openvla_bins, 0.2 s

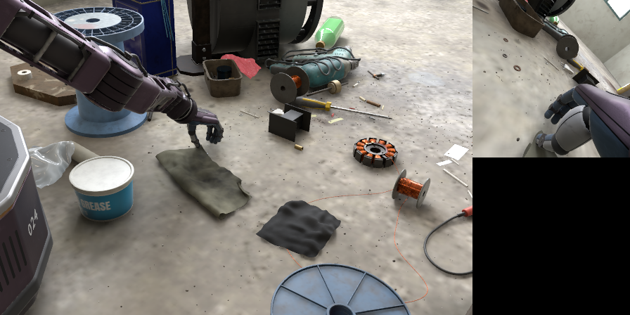R -83 -43 1207, 6 80 60, 74 -43 51, 24, tips 13 21 105, 18 57 105, 3 58 105, -11 58 102, -24 60 92. Camera 636, 2 -84 -54

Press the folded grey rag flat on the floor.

131 128 130 128 128 128 75 128 128 128 128 128 128 128 128 128 128 128 128 128 128 128
